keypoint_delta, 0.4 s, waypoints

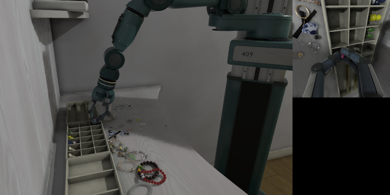R -172 340 676, -30 95 -5, -90 -30 -30, 0, tips 0 -7 122, 10 6 123, -10 6 123. Camera 1130, 1 35 94, 100 -1 0

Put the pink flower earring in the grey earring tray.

R497499499507502502493497498t500495500i500506500m500506500
